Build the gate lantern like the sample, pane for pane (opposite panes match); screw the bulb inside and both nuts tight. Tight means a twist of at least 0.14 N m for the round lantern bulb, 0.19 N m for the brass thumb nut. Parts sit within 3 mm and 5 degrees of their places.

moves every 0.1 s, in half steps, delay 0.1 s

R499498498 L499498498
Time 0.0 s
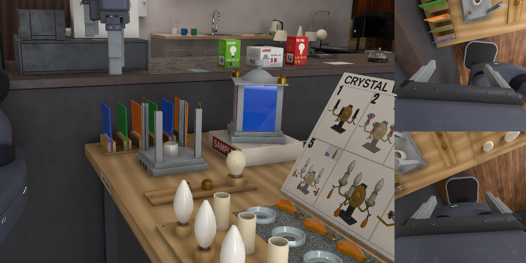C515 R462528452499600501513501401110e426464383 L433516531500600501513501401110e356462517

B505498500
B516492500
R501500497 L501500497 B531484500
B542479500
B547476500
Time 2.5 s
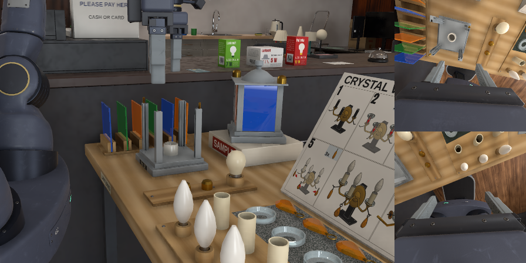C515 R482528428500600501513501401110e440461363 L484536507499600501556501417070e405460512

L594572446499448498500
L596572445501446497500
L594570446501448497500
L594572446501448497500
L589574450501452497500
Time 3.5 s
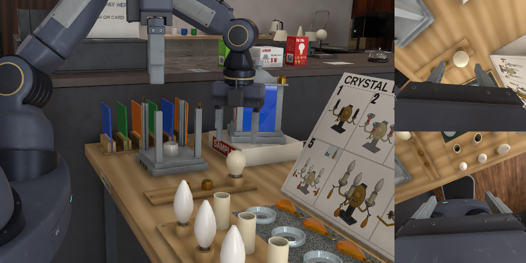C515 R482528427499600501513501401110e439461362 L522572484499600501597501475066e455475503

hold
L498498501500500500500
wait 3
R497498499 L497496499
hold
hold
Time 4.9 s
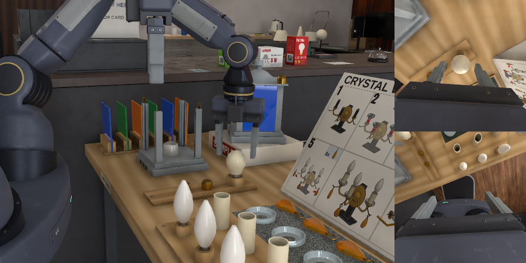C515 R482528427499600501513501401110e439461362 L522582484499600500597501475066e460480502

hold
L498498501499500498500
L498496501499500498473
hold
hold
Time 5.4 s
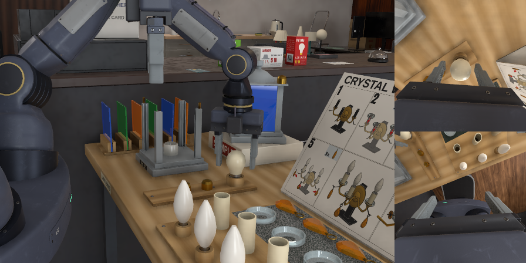C515 R482528427499600501513501401110e439461362 L522585484500600500597500475066e461480502

hold
hold
hold
hold
hold
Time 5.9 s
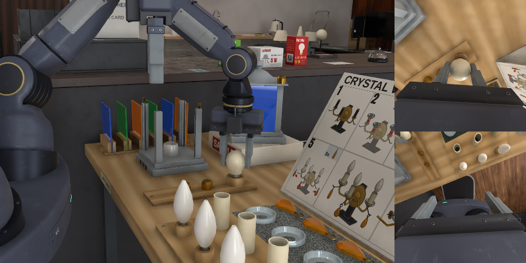C515 R482528427499600501513501401110e439461362 L522585484500600500597500475044e461480502

L497500499500500500495
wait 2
L499470498
L497438499500496500500
L488402508500486500500
L476386521500474500500
L458384538500454500500
L443394551501436502500
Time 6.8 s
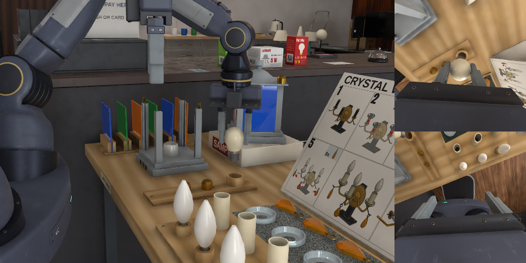C515 R482528427499600501513501401110e439461362 L520569486500600500599500484044e452473503

L433404562499424503500
L431408566498420501500
L428412568500418500500
L426416566501416502500
L424422570501414502500
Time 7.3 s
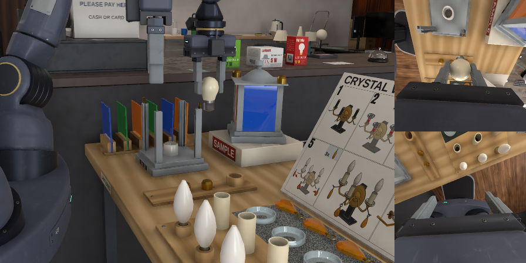C515 R482528427499600501513501401110e439461362 L505544502500600499589500546044e429463506

L424438573501414502500
L424486570501416502500
L433542562500424500500
L454590543500446500500
L477612520500474500500
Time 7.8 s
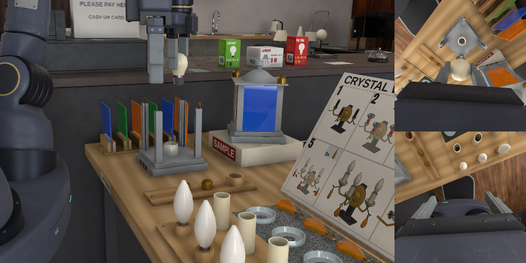C515 R482528427499600501513501401110e439461362 L487536520500600499534501594044e410460510

L492624506
L496622501
L497594499
R496498498 L497568499e537510509
L499534498
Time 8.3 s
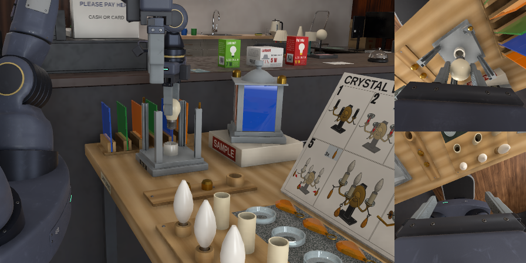C515 R482528427499600501513501401110e439461362 L484567523500600499523501597044e422462511

hold
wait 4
L499498498
hold
hold
L498500497
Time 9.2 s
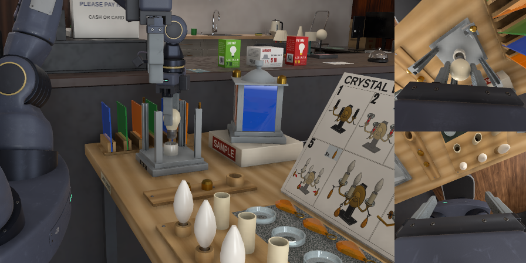C515 R482528427499600501513501401110e439461362 L484570523500600499523501597044e423462511

L495504496501500502500
L493508497
L494510499
L497510499
L499510498
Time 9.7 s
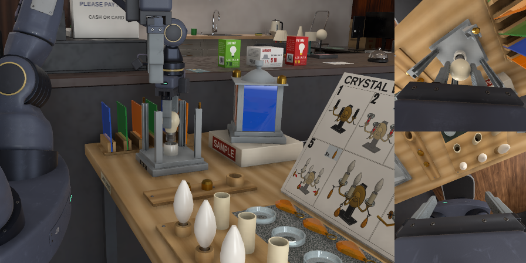C515 R482528427499600501513501401110e439461362 L484572522499600500523501597044e424463511

L499508498
L499508498
L497510499
L497510499
L497510499
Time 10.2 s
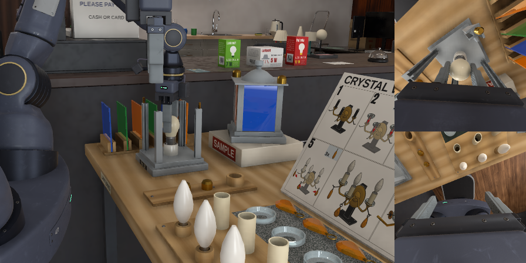C515 R482528427499600501513501401110e439461362 L484575522499600500523501597044e426463511

L499510498
L497508499502500499504
L499498498
L497498499500500500500
hold
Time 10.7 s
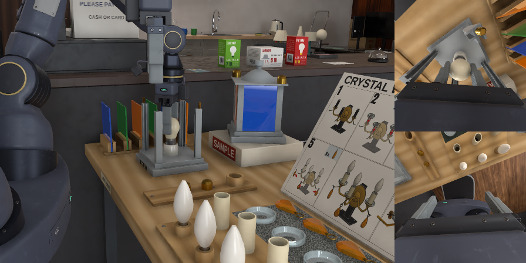C515 R482528427499600501513501401110e439461362 L484576522500600500523500597044e426463511

hold
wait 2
L499498498500548500500
L499498498500598500500
L499498498500624500500
L499498498498626501500
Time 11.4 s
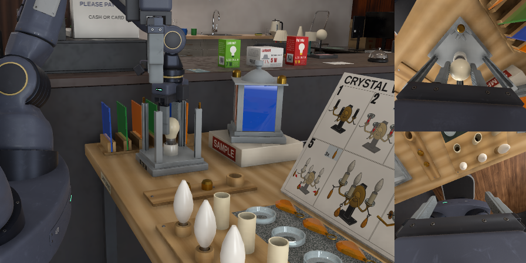C515 R482528427499600501513501401110e439461362 L484576522500600500553500585044e426464512

L498498497498628501500
L496498498498630501500
L496498498499626503500
L496498498499628503500
L495500496499626503500
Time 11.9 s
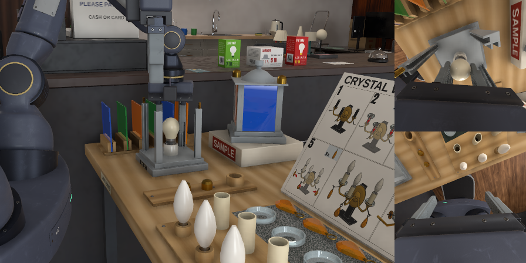C515 R482528427499600501513501401110e439461362 L483576522500600500599500489044e424465516

L495500496499628503500
L493500497499626503500
L493500497501626502500
L493500497501628502500
L493500497501626502500
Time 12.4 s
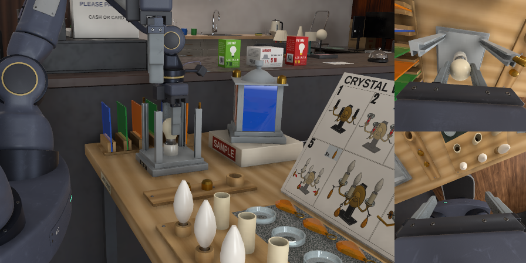C515 R482528427499600501513501401110e439461362 L483576522500600501533500406044e423466519

L493500500502628503500
L493500500502628503500e496510519
L493500500501630502500
L493500500501628502500
L493500500501628502500
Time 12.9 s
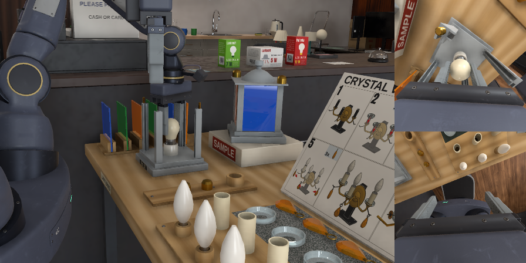C515 R482528427499600501513501401110e439461362 L483576522500600500430501428044e422468523

L494500502501628502500
L496500501500628500500
L496500501500626500500
L497500502501628502500
L497500502501612502515
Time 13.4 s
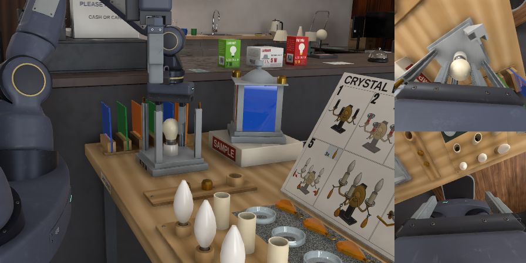C515 R482528427499600501513501401110e439461362 L483576523501600500405501532044e421469526

L497500502500530500500
L497500502500440500500
L497500502501390502500
L497500502501378502500
L499498498500376500500
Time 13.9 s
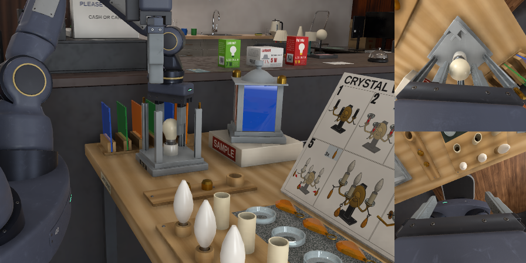C515 R482528427499600501513501401110e439461362 L483576523500600500408500538056e421470526

L499498498502380499500
L499498498502380499500
L499498498502378499500
L499498498500380500500
L497498499500378500500e504498495
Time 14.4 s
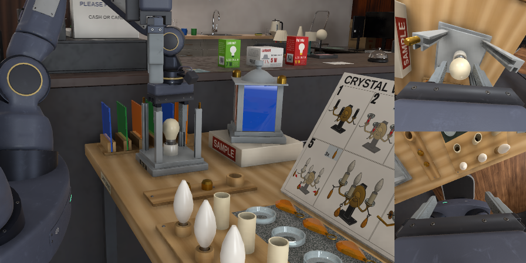C515 R482528427499600501513501401110e439461362 L482576523500600501422501437059e422468523

L497498499500380500500
L497500499500380500500
L499498498502382499500
L499498498502382499500
L499498498500380500500
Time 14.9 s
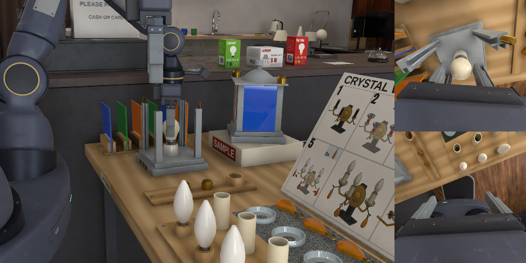C515 R482528427499600501513501401110e439461362 L482577522499600501518501402059e423467520

L499500498500380500500
L499500498502382499500
L499498498502382499500
L499498498500380500500
L499498498499380498500
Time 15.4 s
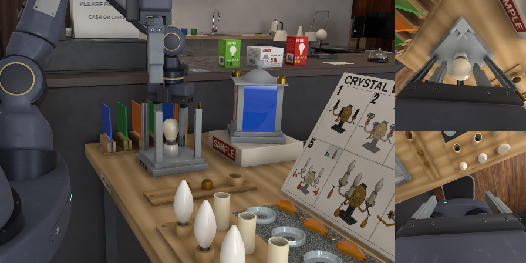C515 R482528427499600501513501401110e439461362 L483577522499600501595501467059e425465517

L497498499502378499500
L497498499502380499480
L499498498500380500500
L499498498500388500500
L499498498502428499500
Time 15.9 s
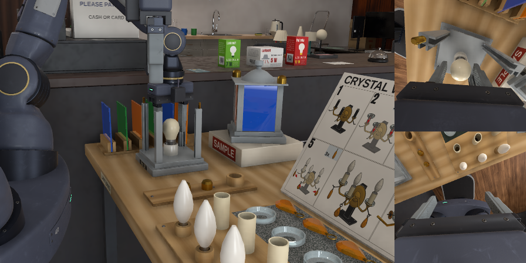C515 R482528427499600501513501401110e439461362 L484576522499600500574501567059e426464513

L497498499502472499500
hold
hold
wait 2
L497500499500550500500
L499500498500600500500
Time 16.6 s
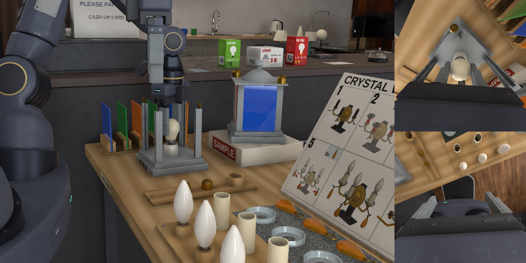C515 R482528427499600501513501401110e439461362 L484576522499600500549501587044e427464511

L499500498500626500500e491506523
L498500497500628500500
L496500498500628500500
L496500498498628501500
L496500498498626501500
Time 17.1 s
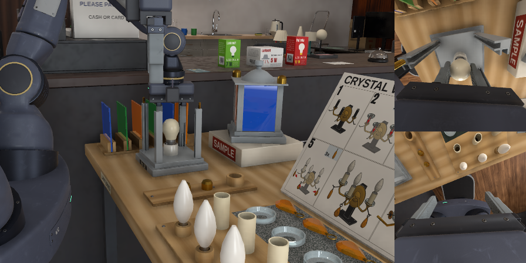C515 R482528427499600501513501401110e439461362 L483577522499600501600501495044e425465516

L495500496498628501500
L495500496501628502500
L495500496501626502500
L493500497499628503500
L493500497499626503500
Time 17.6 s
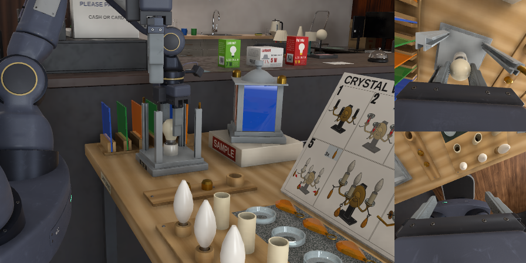C515 R482528427499600501513501401110e439461362 L483577522500600501548501412044e424466519

L494500499499628503500
L494500499501628502500
L494500499501628502500
L494500499499628503500
L494500499501626502500
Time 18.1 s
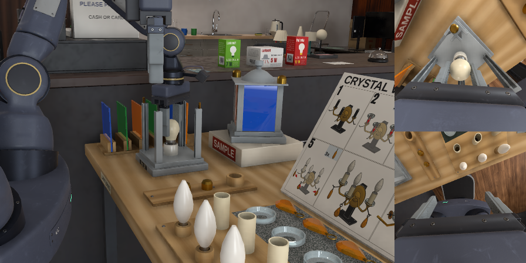C515 R482528427499600501513501401110e439461362 L483577522500600501442501419044e423468522

L494500499500630500500e493510522
L496500501498628501500
L496500501498626501500
L496500501501626502500
L496500501501628502500
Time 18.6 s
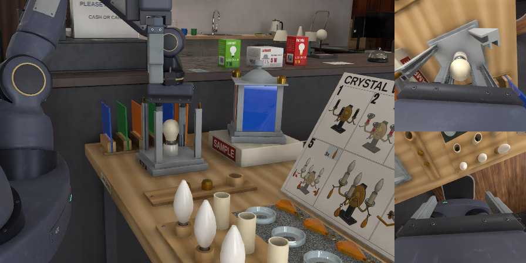C515 R482528427499600501513501401110e439461362 L483577523501600500401501516044e421470527

L496500501501628502500
L496500501501612502515
L496500501501532502500
L497500499501440502500
L497500499501390502500
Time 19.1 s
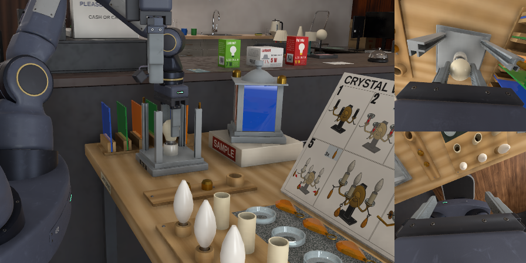C515 R482528427499600501513501401110e439461362 L484577523501600500449501586044e420471530

L500498500500380500500
L500498500500378500500
L499498498502380499500
L499498498502380499500
L497498499500380500500
